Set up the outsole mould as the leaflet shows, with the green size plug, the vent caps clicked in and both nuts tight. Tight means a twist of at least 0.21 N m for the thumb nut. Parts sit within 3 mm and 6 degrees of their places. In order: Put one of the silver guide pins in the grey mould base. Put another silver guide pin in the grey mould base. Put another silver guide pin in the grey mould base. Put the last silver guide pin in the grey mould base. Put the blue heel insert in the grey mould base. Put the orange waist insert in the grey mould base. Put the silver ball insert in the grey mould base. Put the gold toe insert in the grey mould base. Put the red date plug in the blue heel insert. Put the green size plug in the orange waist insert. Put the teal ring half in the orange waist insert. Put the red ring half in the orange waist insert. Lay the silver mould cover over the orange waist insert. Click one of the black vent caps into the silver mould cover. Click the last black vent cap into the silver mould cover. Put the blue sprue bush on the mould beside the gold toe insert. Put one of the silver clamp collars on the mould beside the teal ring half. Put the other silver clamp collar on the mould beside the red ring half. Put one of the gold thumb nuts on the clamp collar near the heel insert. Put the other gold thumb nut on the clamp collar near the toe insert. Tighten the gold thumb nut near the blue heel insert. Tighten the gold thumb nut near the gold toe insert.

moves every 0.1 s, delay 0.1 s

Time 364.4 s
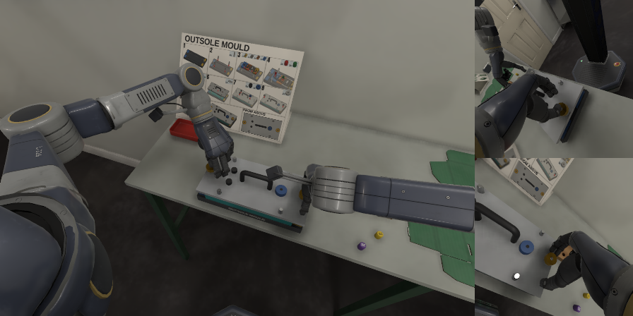C550 R550632330499600500531500595055t515506625i524575626m506575625r490540567l479539559e613558281 L489629350502600499441502581024t516464621i524425625m506425625r490460566l479461560e421572323

Rt500505500 Lt494545501
Lt498545502
Lt494543502
Lt500529500
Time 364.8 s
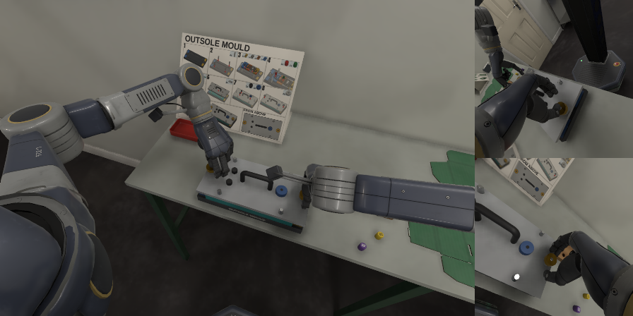C550 R550632330499600500531500595042t515518625i524575626m506575625r490540567l479539559e613558280 L488629351501600500441501581034t514474622i524425625m506425625r490460566l479461560e421572323

Lt503489501
Lt504480502
Lt502482501
Lt500490500
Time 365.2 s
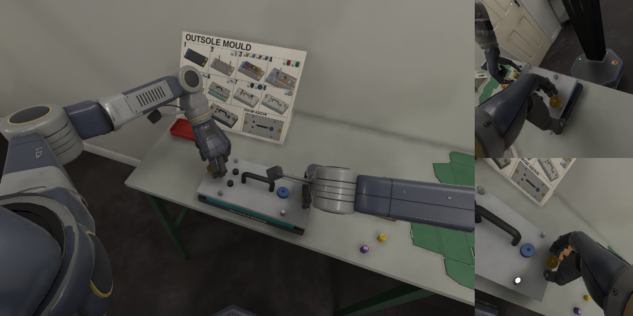C550 R550632329499600500531500595042t515518625i524575626m506575625r490540566l479539559e614558278 L487632351500600500440500580052t515492624i524425625m506425625r490460566l479461560e421572320

hold
R500502500 L500501500
L500501499
hold
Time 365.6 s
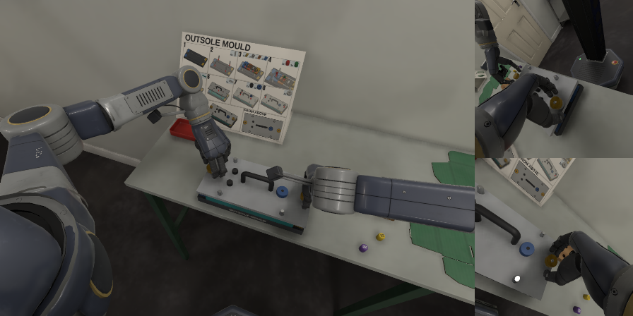C550 R550632329499600500531500595042t515518625i524575626m506575625r490540566l479539559e614558278 L487632351500600500440500580042t515482624i524425625m506425625r490460566l479461560e421572320

L500500498
hold
Rt500503500i500496500m500496500 Lt500498500i500503500m500503500
Rt500512500i500487500m500488500 Lt500489500i500511500m500511500
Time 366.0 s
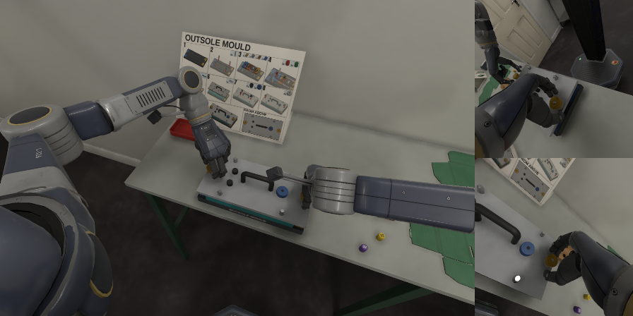C550 R550632329499600500531500595042t515518625i524575626m506575625r490540566l479539559e614558279 L487632351500600500440500580042t515482624i524425625m506425625r490460566l479461560e421573320

Rt500512500 Lt500489500i500511500m500512500
Rt500506499i499496499m500497499r500500499 Lt500498500i500501500m500501500
Rt501516495i498492497m500492497r500500497l500500498 Lt501490497i499504499m500505498r500499498l500500499
Rt503526491i498486496m500487495 Lt500495500i500503500m500503500r500499500l501500500
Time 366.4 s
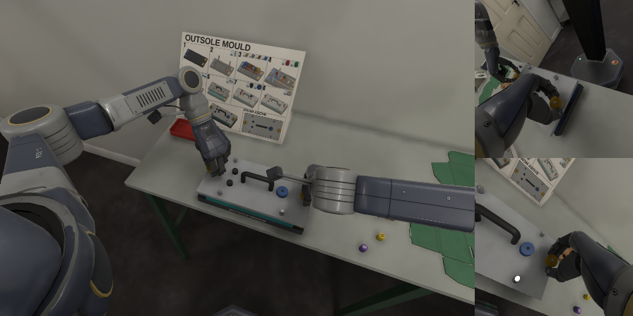C550 R550632329499600500531500595023t515527624i524566625m506565625r491540566l479539559e614558279 L487632351500600500440500580027t515475625i524433625m506433625r490460566l479461560e421573321

Rt503528490i498485496m500486495r500500497l501500497 Lt500490498i500506499m500506499r500500499l500500499
Rr500500497 Lt500482495i499509498m500509497r500500497l501500498
Rt503523492l501501498 Lt500472489i498514495m499514494
Rt503520493i498488496m500492496r499500497l501501498 L500503501500500500500t498475490i498512496r500500497l501499497
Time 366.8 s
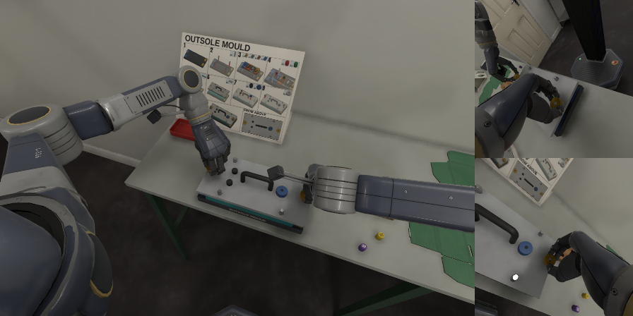C550 R551631329499600500532500595014t514533623i524564625m506560624r491540562l479539556e614558279 L487632352500600500440500580015t520468624i523438625m506438624r490460564l479461558e421572321

Rt502517495i498489497m500493497r499500497l500500498 Lt498478492m500511496r500500497
Rt502514496i498491498m500495498l500500498 Lt497480493i499509498m501510496l501500498
Rt502511497i498492498m501499499r500501497l500501498 Lt497482494r500500497l500500498
Rt501508498i498493498m501502501l501501498 Lt496484495i498506499m500508497r499500497l500500498
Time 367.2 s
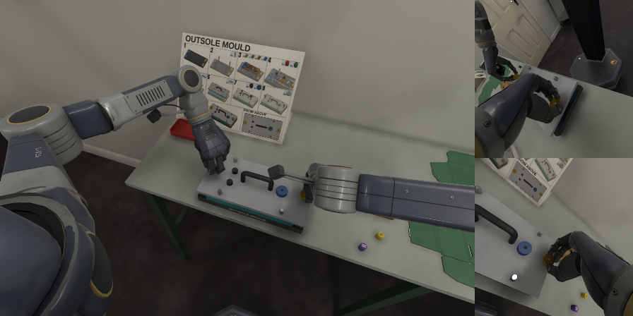C550 R551630330500600501532499595009t515536622i525564626m505555623r490540559l478540554e614558280 L486631352499600501440499580011t521466623i525441624m505438625r491460560l479461555e421572322

Rt501501500i499497499m501503501l500501498 Lt496489497i498503499m500507497l500499498
Rt500500501i500499500m501503501r500501499 L503504500t496493499i498501500m501506498r500499498l500499498
Rm501503501r500502499 Lt496496499i498500500m502505498l500499498
Lt496498499m502504498r500498499
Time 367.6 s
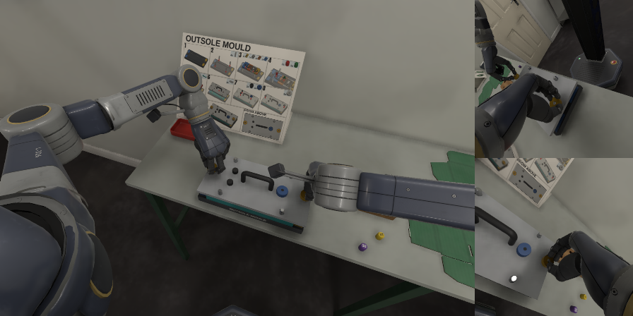C550 R551629330500600501531499595009t515535623i523559624m505560624r490541557l477541552e614557279 L486631352499600500440499580013t520466623i525441625m505436626r490459557l478459553e422572322

Rt501502500i500500501r499501501l501500501 Lt496498500i499499500m501504499r499498500l501500500
Rt501501500i500500501r499500502 L502504500t496498500m501504499r499499502l501500501
Rt501500500m501500500r500499503l501500502 Lt497493498i499502499m501506498l501500502
Rt501499501i500499500r500499503l501499502 Lt496492498r499500500l501500500
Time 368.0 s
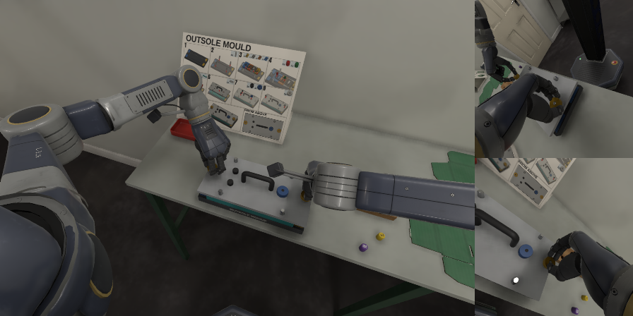C550 R551629331499600501531499595012t514534623i524562625m506561625r490542558l478541553e614557279 L487631352500600500440500580017t520469624i525438625m505436625r490458558l478459552e422572322

Rt501499501i500499500r500499503l501499503 Lt496493498r500500499
Lt496491498i498504500r500500498
Rr500499502l501500502 Lt496490497i498505499m500506498r500499498l500499499
Rm500499500
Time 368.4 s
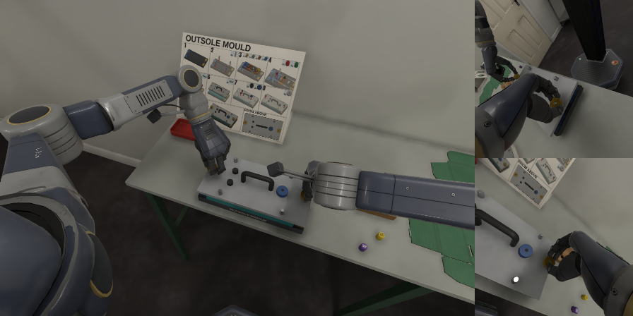C550 R550629331499600501531500595015t515533623i524563626m507562625r490541561l478540556e614557280 L487631352500600500440500580015t520468624i525439625m505437625r490458557l478459552e422572322

Lt496492498i498503499m501506498
Lt497494499m501505499l501500499
Rt501501500
Li499501500m501506498
Rr500501499 Lt497496499i499500500m502505498l501500500
Rt500503500i499498499m500498499l501500499 Lt496498499m502504499r500501501l501500501
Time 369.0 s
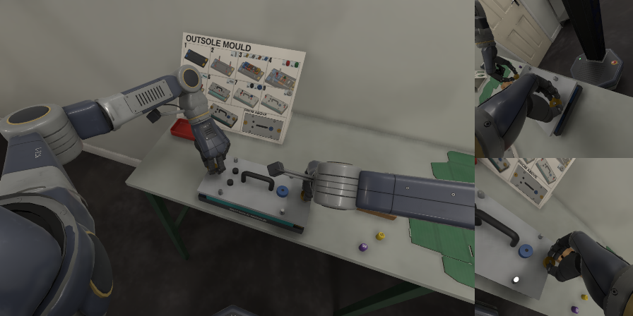C550 R551629331499600501532500595014t515533623i524562626m507563625r490540563l478540557e614557280 L487631352500600500440500580014t519467624i525440625m505436626r490457556l477459551e422572322

Rt501504500i499497499m500497499r500501498l501500498 Lt496499499i499500500m501503499r500501502l501501502
Rt501505499r500500497 Lt496499500i499500500r500501503l501501503
Rt501505499i500496499m500497499l500501498 Lt496497499r500501503l501501503
Ri500497500r499500497l500501498 Lt496492498i498503499m501505498
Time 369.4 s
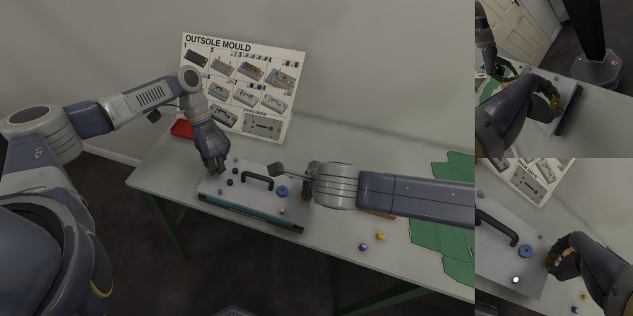C550 R550629331499600501531500595012t515534623i523561625m506562625r490541560l479540555e614557279 L487631352500600500440500580019t520470624i525437625m505436625r490458559l478460553e422572322

Rt501504500i500498500l500501498 Lt496490498i498505499r500500499l501499499
Rr500501498l500501498 Lt497489497i499506498m501506498r500499497l501499498
Rt501502500i500499500m500499500 Lt496487496i499507498m500506498
Rt501501500i500501500r500501500l501500500 Lt496489497i499506499r500499498l500499498
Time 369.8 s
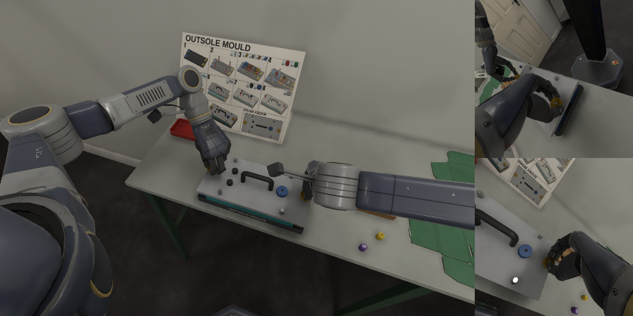C550 R550629331499600501531499595010t514535623i523560625m506561625r490542557l477542552e614557279 L487631352500600500440500580016t521469624i524438625m506438625r490458558l478459553e422572322

Rt501500500m500501500r500500502l501499502 Li499505499m500505499r499499498
Rt501499500r500499503l501499503
Rr500499503l501499503 Lt495491498
Rt501501500i500498500m500498500 Lt495493498i499503499m501503499
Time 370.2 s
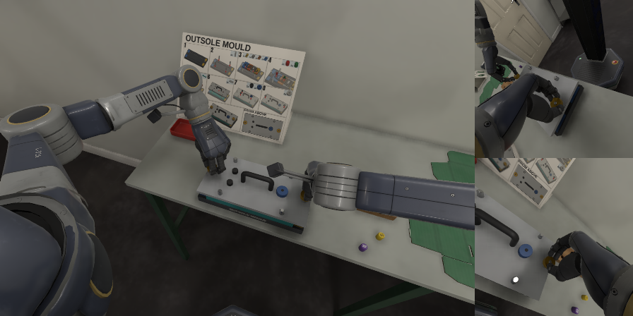C550 R550630330499600501531500595013t514534623i524563625m506562625r490541560l478541554e614557279 L487631352500600500440500580015t521468624i524438625m506438625r490457556l477458551e422572322

Rt501506499i499496499m500496499l501500500 Lt495495499m501502499
Rt501511498i499493499m500494498r499501498l501500498 Lt495497499i499502500r500501502l501501501
Rt502512497m500494498l501501498 Lt495497499i500502500m500502499r500501503l502501502
Rt502509497m500496498r500500497l500501498 Lr500501503l502501503
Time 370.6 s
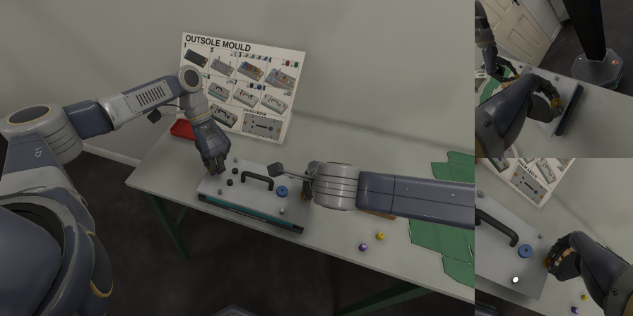C550 R550629330499600501531499595009t514536623i523559624m506561624r490541560l478540554e614557279 L487631352500600500440500580018t520470624i524437625m506437625r490458557l477459552e422572322

Rt502505499i500499500m500497499r500501497l500501498 Lr500501503
Rt500499501i500501500m500499500 Lt495492498i499504499m500504499r500500501
Rt500494503i500501500 Lt496490498i499505499m500505499r500499499l500500499
Rt500493503r500500501l501499501 Lt496489497r500499497l500499498
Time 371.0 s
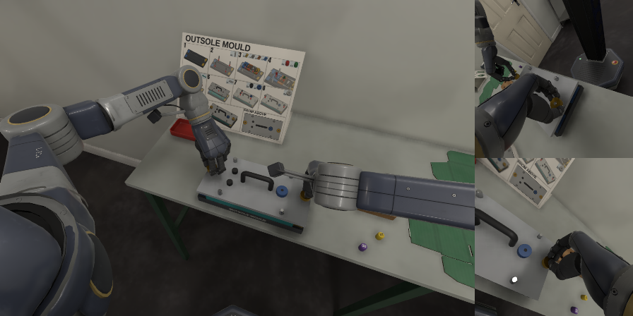C550 R551629331499600501531499595001t515542620i523558624m506560624r490542557l478541552e614557279 L487631352500600500440500580017t520470624i524437625m505437625r490459560l478459555e421572322

Rt501492503i500501501r500499502l501499502
Rt501491503m501500500r500499503l501499502 Lt495493498i499503499m501503499r500499498l501499498
Rr500499503l501499502 Lt495495499r500500499l501500499
Rt501491503m500501500r500499503l501499502 Lt495496499i499502499m501502499r500500501l501501500
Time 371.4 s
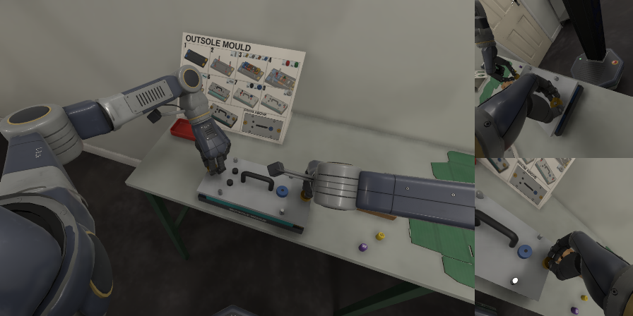C550 R551629331499600501532499595004t514541621i523561625m506560625r490541559l478540554e614557279 L487631352500600500440500580016t520468624i524437625m505437625r490457557l478458552e422572322

Ri500501500m500502500r500500503l501500502 Ll501501501
Rt501491504l501500502
Rr500500502l501500502 Lt496491498i499505499m500505499
Rt502492504m500499500 Lt496487497i499507499m500507498r499500499l500499499
Lt496487496i499507498r499500498
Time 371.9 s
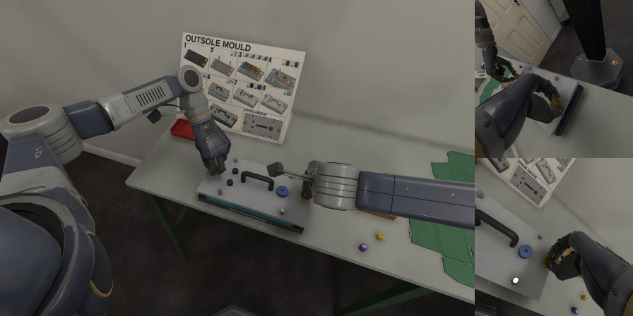C550 R550629331499600501531499595005t513542620i523562625m506562625r490541563l479540557e614557279 L487631352500600500440500580017t520469624i524437625m506437625r490458558l478459553e422572322

Rm500499500r500500499l500500499 Lt496489497i499505498r500499498
Rt502490503 Lt496493498i499503499m501504499l501500499
Rm500501500r499500500 Lt496495499i499501500m501503499
Rt502487503i500503500m500503500l501500501 Lt496500500i499497501m501501499r500501501l501501501
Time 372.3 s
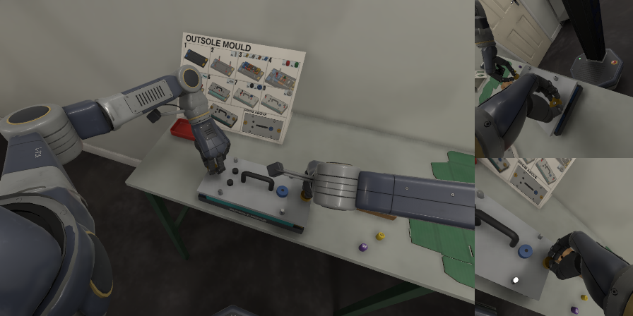C550 R551629331500600501531499595004t513542621i523562625m506562625r491541563l478540557e614557280 L487631352500600500440500580013t519466624i525440624m505437626r490457557l477458552e422572322

Rt502481504i500509500m500509500r500500502l501500502 Lt496508501i499491501m501494500r500502506l501501504
Rt502476504i500513500m500513500r500500503l501500503 Lt496514501i499486501m501489500r500503507l501501504
Rt502475505i500511500m500511500 Lt496513500i499488500m501490500r500501506l501501505
Rt501484502 Lr500501505l501501504
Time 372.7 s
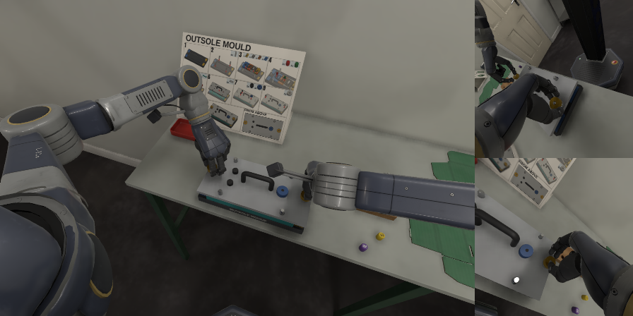C550 R550630330499600500531500595025t514530622i523570625m506570625r490540565l479539559e614557279 L487632352500600500440500580029t517474625i524431626m506430626r490459562l478460555e422573321

Rt500495501 Ll501501504
Rt500499500 Ll500500502
Rt500502500 Ll500500501
hold
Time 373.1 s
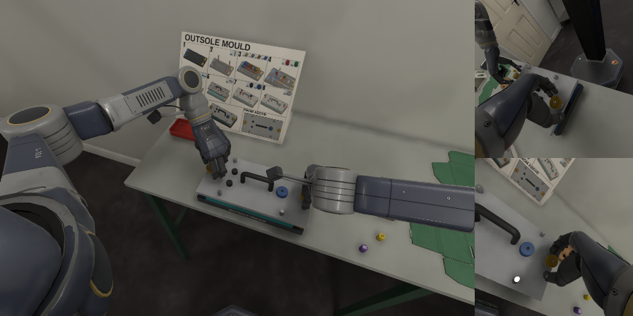C550 R550632329499600500531501595045t515516625i523576625m506576625r490540566l479539560e614558278 L487632351500600500440500580044t515483624i524424625m506424625r490460566l479461559e421572320

Rt500501500
hold
hold
hold
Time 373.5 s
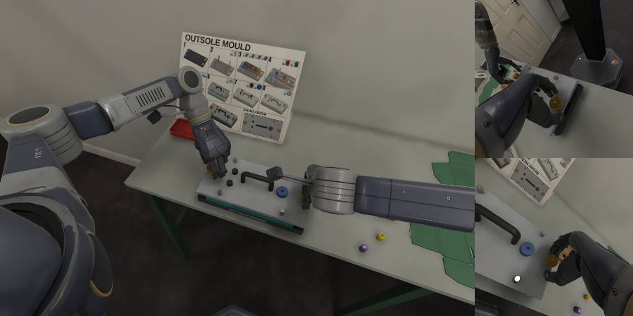C550 R550632329499600500531500595044t515517624i523576625m506576625r490540566l479539560e614558279 L487632351500600500440500580044t515483624i524424625m506424625r490460566l479461560e421572320

hold
hold
R500499499
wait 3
R500501499t500501500 L500501499t500496500i500502500m500502500
R500502499500496500500t500511498i500495499m500496499r500500499l500500499 L500501499500496500500t501485498i499507499m500507498r500499498l500500498
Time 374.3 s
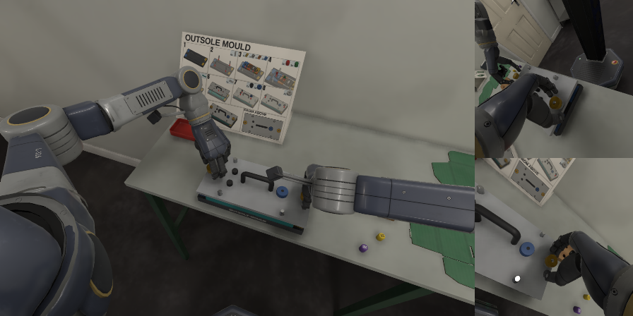C550 R550632329499600500531500595044t515517624i523576625m506576625r490540566l479539560e614558279 L487632351500600500440500580044t515483624i524424625m506424625r490460566l479461560e421573320

R500501499500477500500t500503500i500497500m500497500r500499500l500499500e514491484 L500501499500477500500t500494499i500503499m500503499r500500499l501500500e484504488
R501500498500457500500t500510498i500495499m500495499r500500499l500500499 L500500499500457500500t501484497i499509499m500508498r500500498l500500498e468504475
R501499497500453500500t502520495i499489498m500490498r500500497l500500497 L500499498500453500500t499506501i500499501m500498501r500500501l500500501
R500499497500456500500t500502500i500499500m500499500r500501500l501500500e509469482 L500499498501456500500e471502472
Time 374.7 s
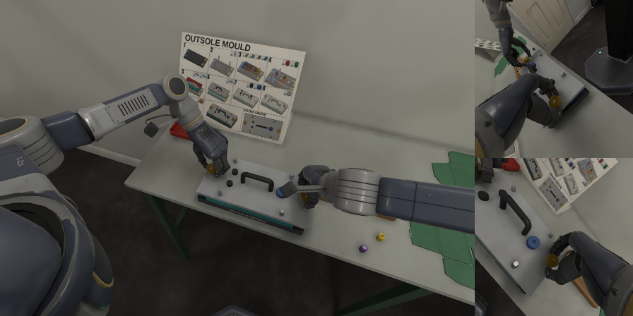C550 R550633329500600499489501599030t515526623i523572625m506572624r490540566l479539559e619554272 L486633351499600499412500548025t516470623i523431625m506431624r491460565l479461558e414574314

R501500499500461501500t499491502i501503501m500503502r500500501l501500501e495457495 L501499499501462499500
R501500501500471501500 L501500500500472499500
R501499502501479501500l500500501 L500500499500479500500
R501499501501482501500 L500499499500481500500
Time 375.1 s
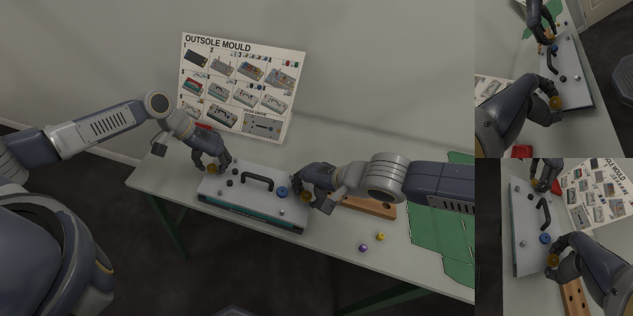C550 R550633329501600498442502581035t515522624i524572625m506572626r490540566l479539559e619539269 L487633351500600499400500499037t514479624i523428626m506427625r491460566l478461559e404574304

R501499500501482500500e516533490 L500498498500482500500e492488493
R500499498500481500500 L501499498501482500500e494480497
R501500498500478500500e513552490 L500500499501479500500
R500500499500473500500e507560493 L500500499500473500500
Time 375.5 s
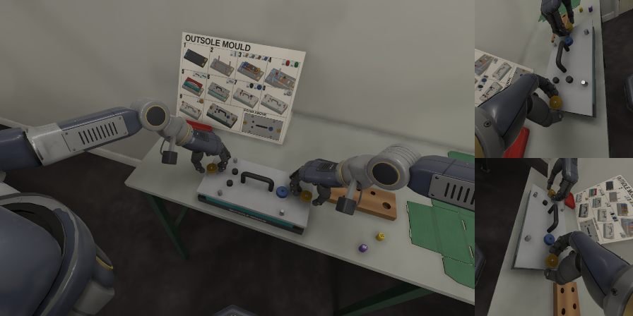C550 R551632329501600499421501562037t515521624i524572625m506573626r490540566l479539560e623548266 L486633351500600500404500471037t514479624i523428626m506427625r491460566l479461559e400568301

R500500499500469500500e498558498 L500500498500469500500e496489498
R500499498501472501500t500506500i500497500m500495500 L501500498500473500500t501495500i500505500m500504500e497507496
R500500498500494500500i500490500m500489500 L500500499500495499500t501489500i500506500m500511500
R500500499500519499500t500506500m500494500 L499499500500519500500t500494500i500506500
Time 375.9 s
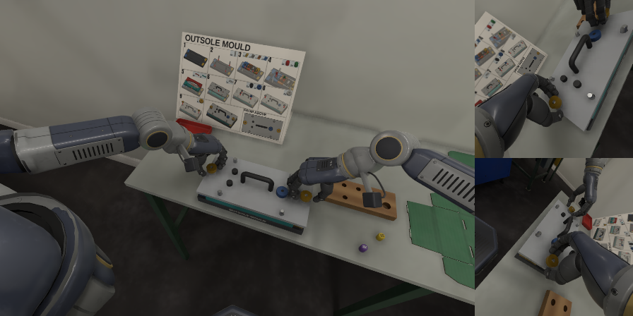C550 R550632329499600499404500528032t515523625i524571625m506570626r490540566l479539560e624570265 L487633351500600500422500438032t515477624i523430626m506429625r491460566l479461559e398564299

R501500499500531499500t500505500i500495500m500494499e507474493 L499499500500530500500t500496500i500506500m500505500e505501507
R501500498500531500500t500505500i499497500 L501499498500530500500i500503499
R501500499501528500500t500505500e499466503 L501500497500528500500t502481494i499511496m500508496r499500498l501500499e508513509
R501501498500526500500t501510497i499494498m500494498l501500499e494465508 L501500497500527500500t503467487i498519494m500515493r499500497l501500497
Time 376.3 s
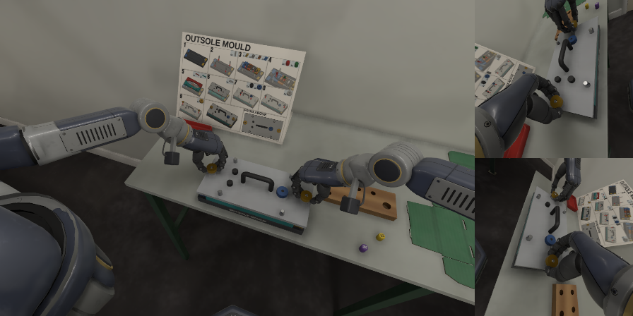C550 R550632329500600499424501565022t515527625i524564626m506565626r490540566l478539560e626561263 L486632352500600500403500474023t515472625i524433626m506436625r491460566l478461559e400566300

R501502498500525500500t503526491i498487496m499486495r500500497l501500497 L501501497500526500500t504464483i497520493m500517492
R500503498500527500500t504532487i497483494m499483493 L502503498499528501500t500469485i496517494m500514493r500500497
R500504498499531500500t504528489i496486495m500487494r500500497l501500497 L503504496499532501500t497474488i496517494m500512494r500500497l501499498e520507521
R501504500500535500500t506523491i496490496m501488495r500500497l501501497 L503503495500535500500t495478491i496517495m500507497l501499498e522504522
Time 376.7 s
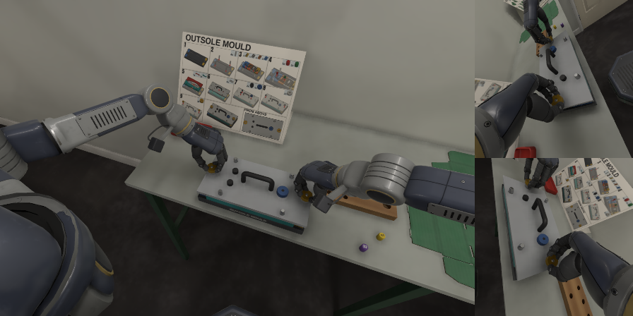C550 R550631329499600499455501589012t510533623i525558624m504562625r490540564l479539557e625551265 L486632353499600500401499514009t525463622i525434625m505445622r490460563l479461557e405571306

R502504501500539499500t509518494i497493498m501488496r500500497 L502503494500539499500t492481493i497516496m501504499r500500497l501499498e526503524
R504503501500547499500t511515496i498495499m501489497r500500497l500500498 L501502493500548499500t490484495i498515496m501501500l500500498e534501528
R506503500500554499500t513512498i498498500m500489497r500500497l500500498 L500502492501555500500t487488497i499515497m501498501r500499497l500500498e541498530
R508502500500557498500t513510499i499501500m500490497r500500497 L498501491501557500500t485494499i501513497m501495502r500499497l500499498e542493527
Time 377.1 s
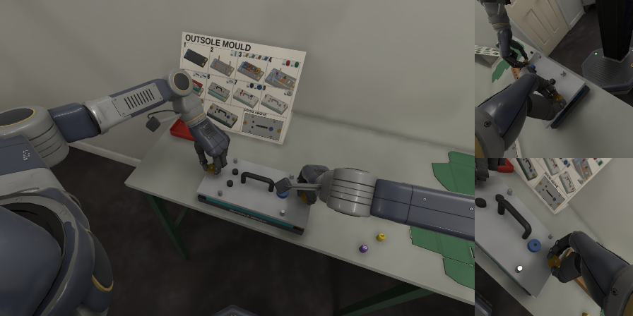C550 R548632328497600499516501599011t507533623i524553623m507566626r491540560l479540554e620562272 L488633352500600499428501569004t533460621i521433626m505451620r490460559l478460554e417571317

R510502499499551498500t508507499i500504501m499490497l500501498 L496501492501551500500t483497500i502511498m501493503l500499498e537492521
R510503495499530498500t503503500i500504501m499492498r499501499 L495501494501530500500t482499501i499509498m501492504r500499498e519497509
R509504492498511498500t499501500i500503501m498494499r499502500 Lt487496500i499509499m501494503r499498500
Rl501500501 L492501495t494495499i499508499r499499501l501500501
